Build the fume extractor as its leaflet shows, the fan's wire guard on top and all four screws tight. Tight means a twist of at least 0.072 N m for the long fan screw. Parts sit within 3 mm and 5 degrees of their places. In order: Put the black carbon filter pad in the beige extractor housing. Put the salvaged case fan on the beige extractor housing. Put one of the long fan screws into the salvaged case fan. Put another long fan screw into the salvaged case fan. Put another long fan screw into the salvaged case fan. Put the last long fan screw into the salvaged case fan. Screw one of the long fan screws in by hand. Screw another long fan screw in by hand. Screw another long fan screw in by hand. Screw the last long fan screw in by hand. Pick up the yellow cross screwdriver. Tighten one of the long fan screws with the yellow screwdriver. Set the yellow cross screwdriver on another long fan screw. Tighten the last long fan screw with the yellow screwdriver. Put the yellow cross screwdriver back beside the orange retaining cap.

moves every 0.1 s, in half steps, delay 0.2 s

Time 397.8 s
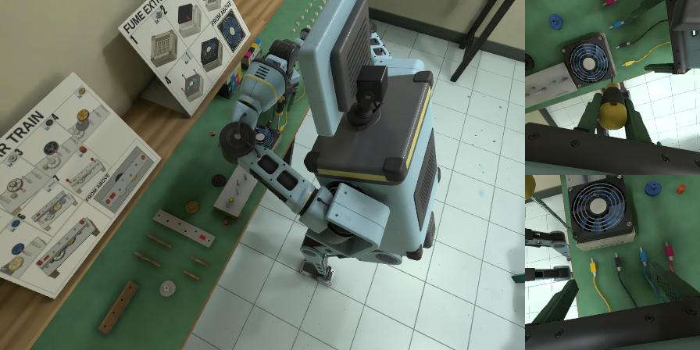C561 R509749465478586455410499543110e594705516 L512716438500600500585500553032e480676369

hold
hold
L499492498
L497484495
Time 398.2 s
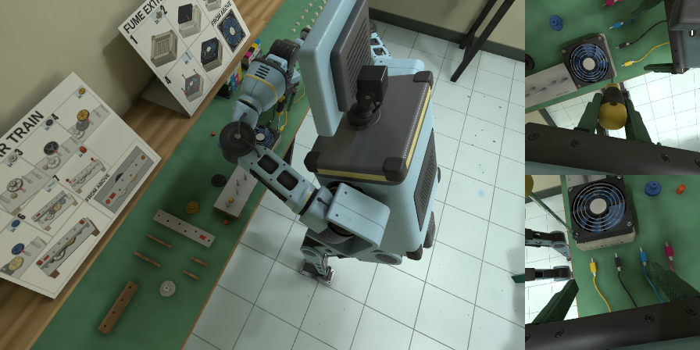C561 R509749465478586455410499543110e594705516 L512715438500600501585500553032e480676369

L492480488500492500500e497480490
L489484481500484500500e492474479
L486490471499474498500e488466466
L482496464499466498500
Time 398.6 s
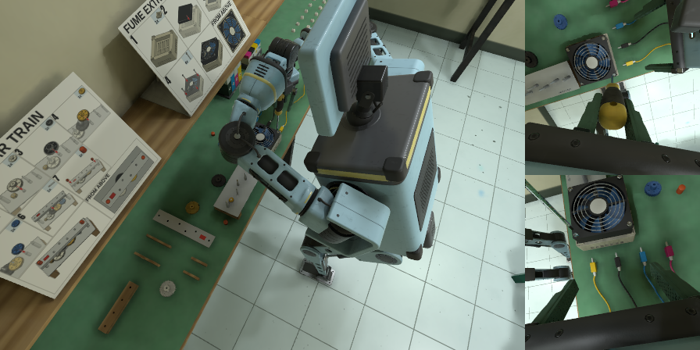C561 R509749465478586455410499543110e594705516 L511713437499600501584500555032e480674368

L481500460500464500500
L481498460500464500500
L481500460500462500500
L481500460500462500500
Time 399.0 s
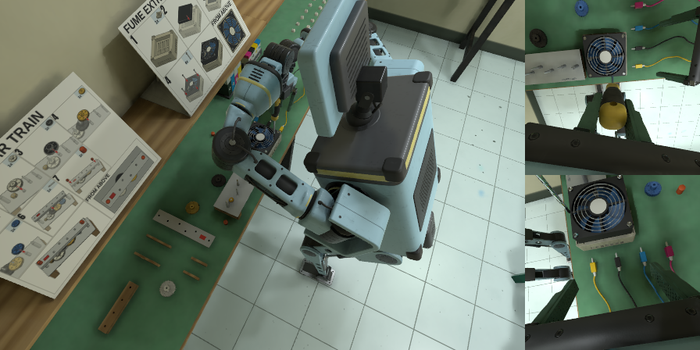C561 R509748465478586455410499543110e594706516 L507711429500600501567500574032e476669360

L482500462500462500500
L482500462499464498500
L482502467499466498500
L484504472500470500500e492490470
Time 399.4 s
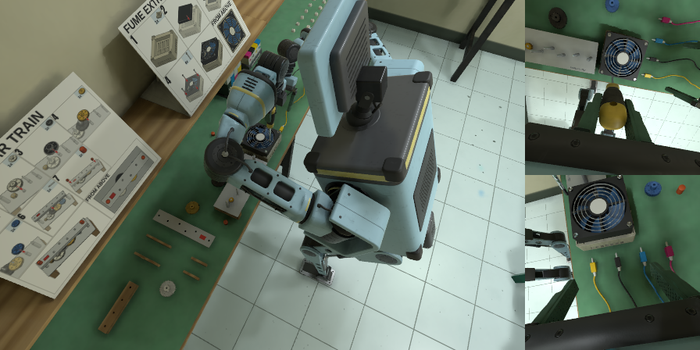C561 R509749465478586455410499543110e594706516 L503711420500600501543499590032e472669352

L490508480498478501500
L494512487498484501500
L496514491500488500500
L497508495500492500500
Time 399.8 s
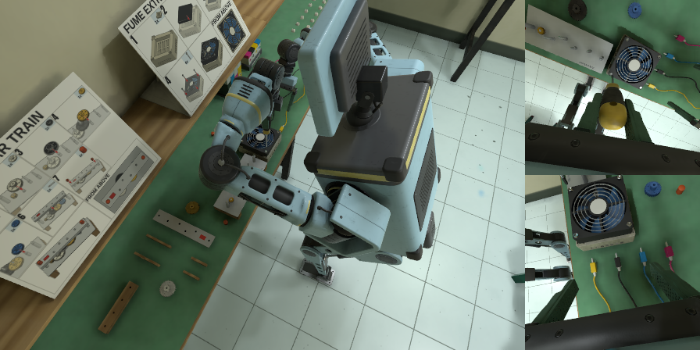C561 R509748465478586455410499543110e594705516 L501712415500600501526500596032e470668345

hold
L500500500500500500500
L500500500
hold
hold
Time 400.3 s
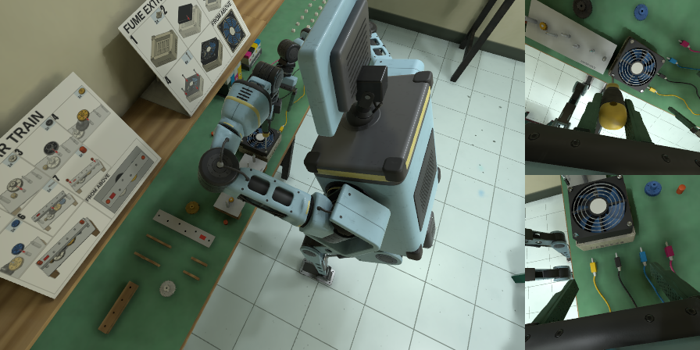C561 R509749465478586455410499543110e594706516 L500714414500600500520500598032e469669344

L501502502
L502504504500502500500
L501506502
L500506500
L500506500
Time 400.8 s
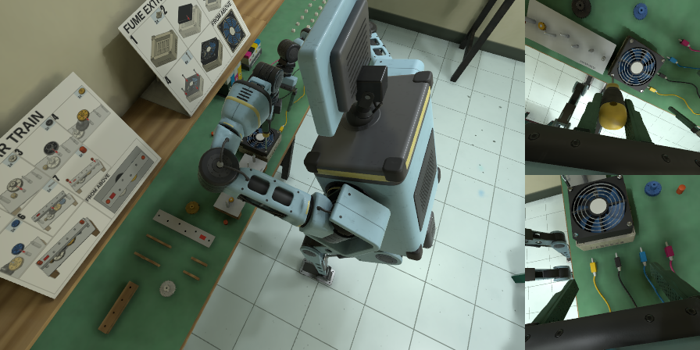C561 R509749465478586455410499543110e594706516 L500715414500600500521500598032e469669344

L500506500
L500506500
L500506500
L500508500
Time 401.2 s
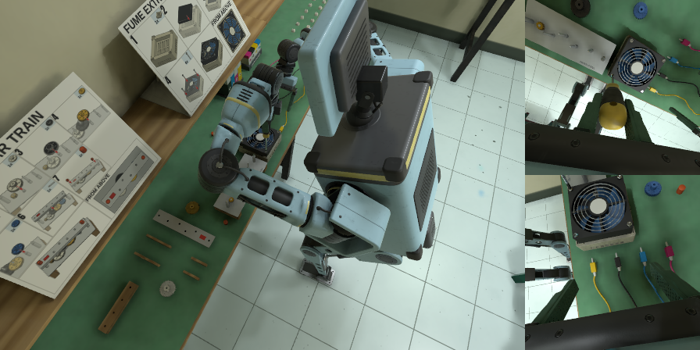C561 R509748465478586455410499543110e594706516 L500716414500600500521500598032e469670344

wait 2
L498508501500516500500
L498508501500532500500
L498508501500540500500
L500508500500540500500
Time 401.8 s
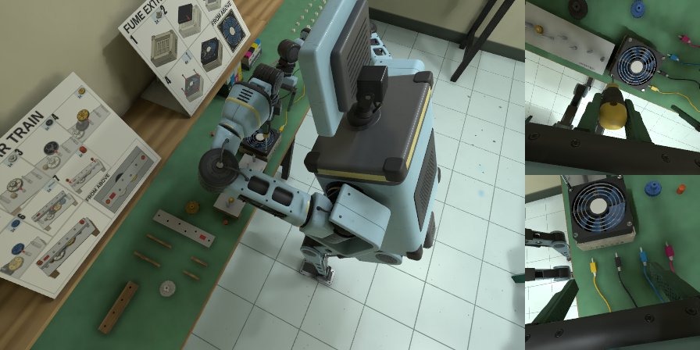C561 R509749465478586455410499543110e594706516 L500716414500600500525500597032e469670344

L501508502500542500500
L501508502500542500500
L501508502500542500500
L501508502500542500500
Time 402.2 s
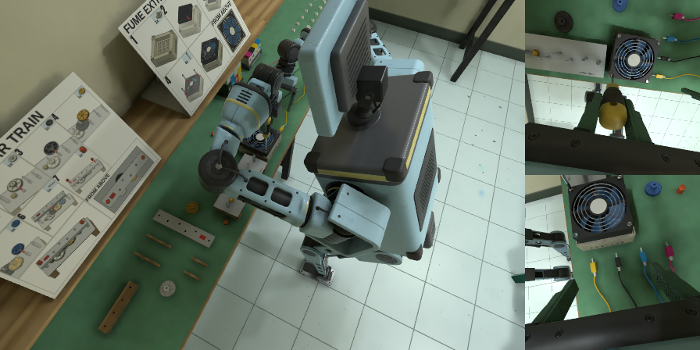C561 R509749465478586455410499543110e594706516 L500716414500600500555500584032e469672345

L501508502500542500500e498508501
L501508502500542500500e497508499
L500508500502542499500e498510501
L501508502502540499500e497510499
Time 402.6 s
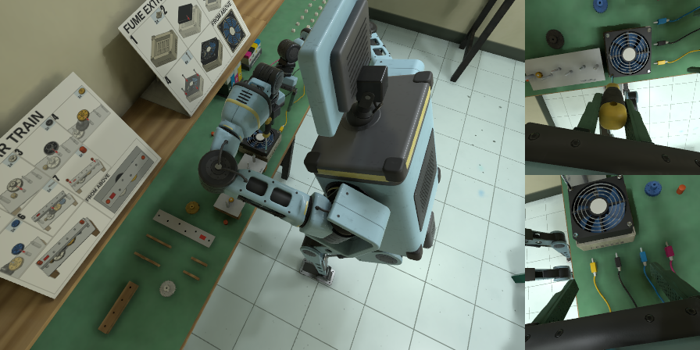C561 R509748465478586455410499543110e594706516 L500716415500600500576500565032e468673346

L501508502502526499500
hold
L501508502502506499500
hold
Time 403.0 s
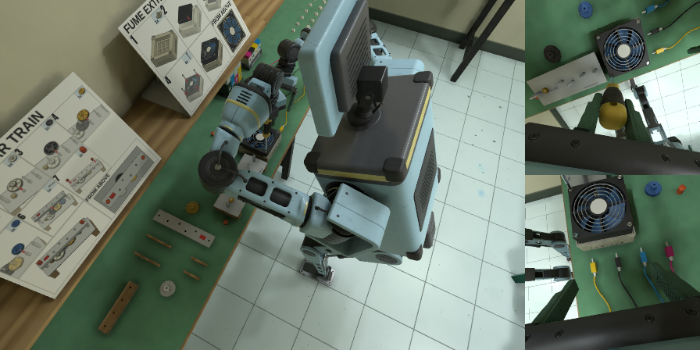C561 R509748465478586455410499543110e594706516 L500716415500600500587500549032e468674346

hold
L501508502502496499500
L501508502502490499500
L501506502502488499500
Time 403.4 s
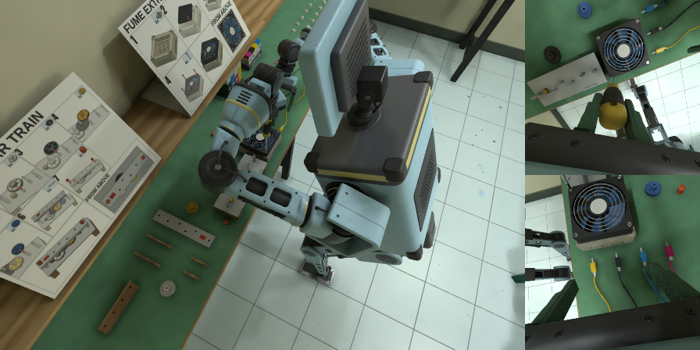C561 R509748465478586455410499543110e594706516 L500716415500600500588500548032e468674346

L500506500502490499500
L500502500
L500498500
L501494502
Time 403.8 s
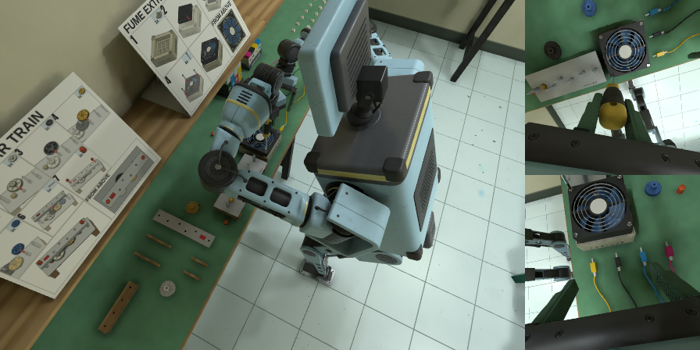C561 R509749465478586455410499543110e594706516 L500716414500600500584500555032e468674346

L501490502
hold
hold
hold
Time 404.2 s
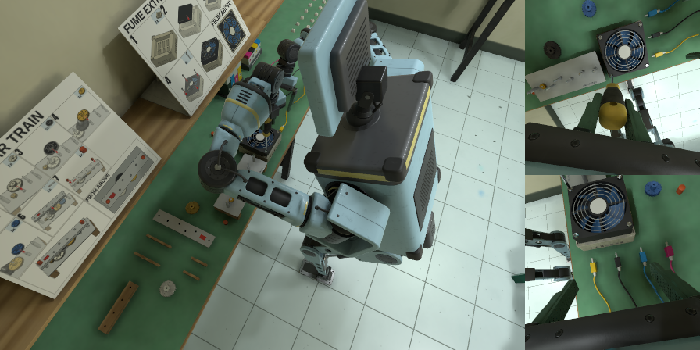C561 R509748465478586455410499543110e594706516 L500715415500600501584500555032e468674345

L498492501
L496486502
L489484505500494500500
L480486510500486500500
L473490513500478500500
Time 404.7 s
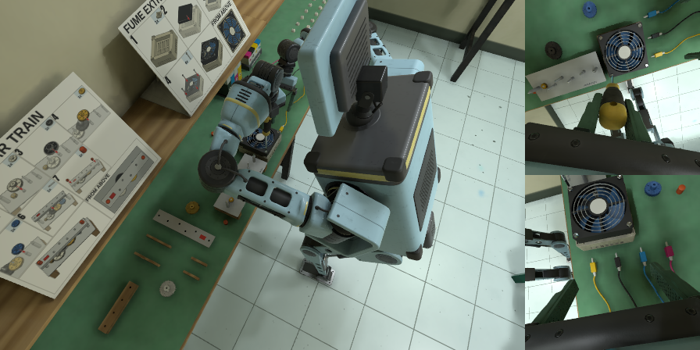C561 R509748465478586455410499543110e594706516 L500714415500600501584500555032e469673345

L468494516500470500500
L464498518500466500500
L465500519500466500500
L465500519501466502500
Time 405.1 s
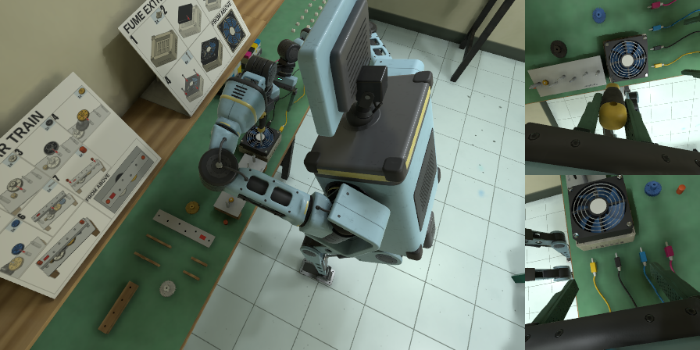C561 R509749465478586455410499543110e594706516 L495711417500600500574500567032e469672346

L464500518501466502500
L466500517500468500500e504492505
L466500517500468500500
L466500517500466500500
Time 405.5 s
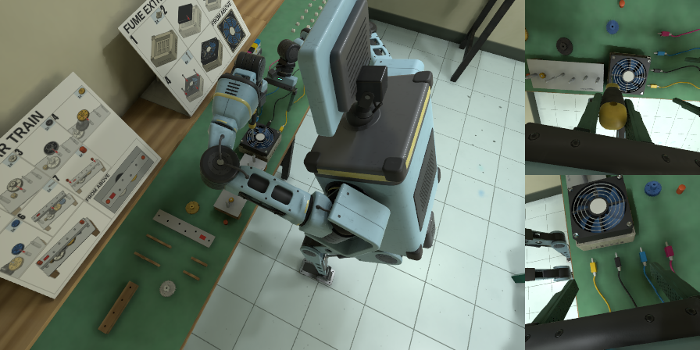C561 R509749465478586455410499543110e594706516 L487711421500600500555500584032e470671348

L468502516500468500500
L473504513500474500500
L480506510500478500500
L487508506503484501500
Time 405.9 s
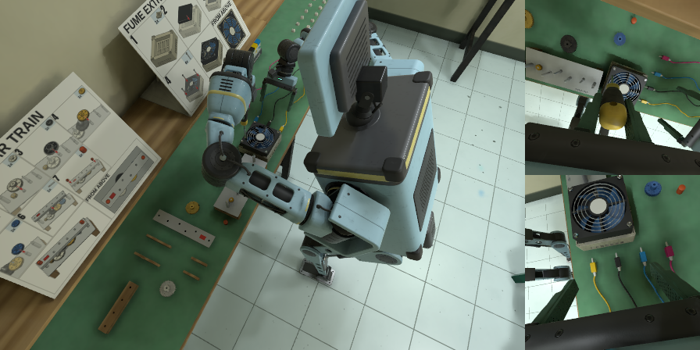C561 R509748465478586455410499543110e594706516 L480712425500600500533500594032e471671350

L493506504501490502500
L498502501500496500500
hold
hold
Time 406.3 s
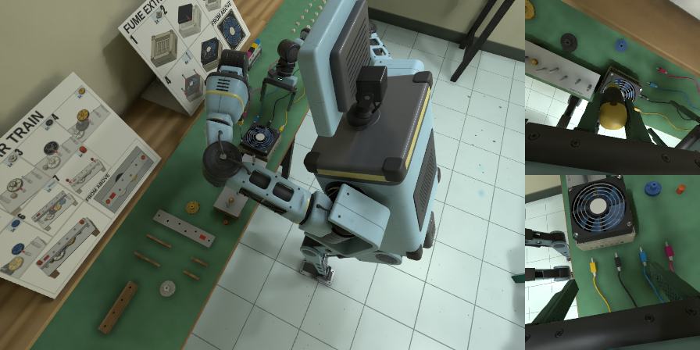C561 R509749465478586455410499543110e594706516 L476713426499600501521500598032e471671350

hold
L499504498
L499508498
L501512497500498500500
L502512499
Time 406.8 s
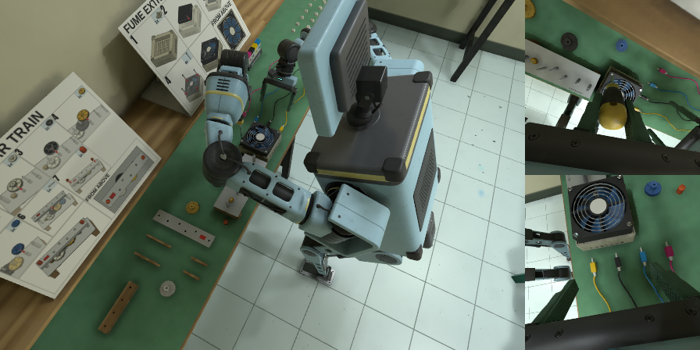C561 R509749465478586455410499543110e594706516 L477713427500600501521499598032e471672350

L500512500
L500508500
L500508500
L498506501
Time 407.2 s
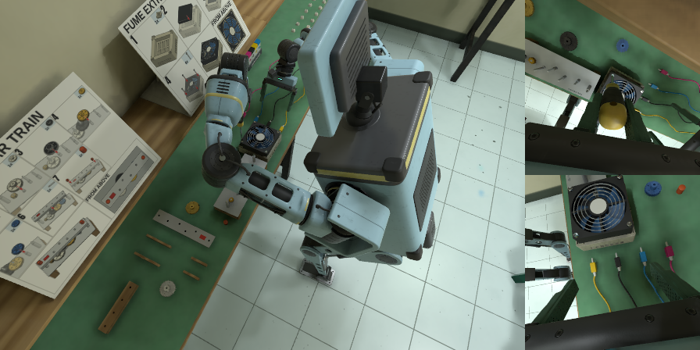C561 R509749465478586455410499543110e594706516 L477716426500600501520499598032e470673350

L498508501
hold
hold
L498508501498516501500
L498508501498532501500e501500502
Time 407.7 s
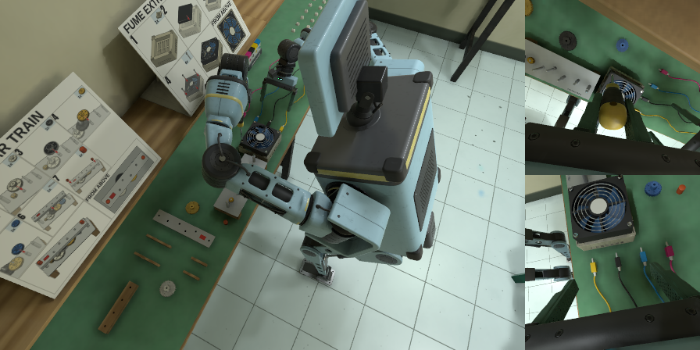C561 R509748465478586455410499543110e594706516 L477716426500600501520499598032e470673350

L498508501498540501500
L500508500499542503500
L500508500501542502500
L498508501500540500500
